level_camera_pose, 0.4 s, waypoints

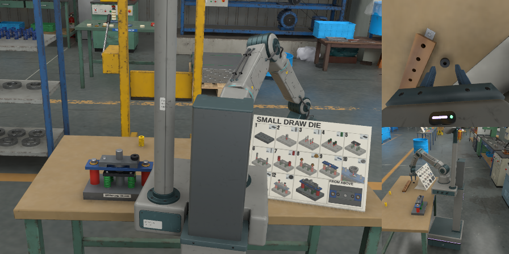R 444 750 1604, 0 100 0, 55 0 -83, 48. Base. Camera 809, 1 37 93, 100 -3 0
R611688651500600500555500417048 B500500500

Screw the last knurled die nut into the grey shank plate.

R611699652500600500555500417048
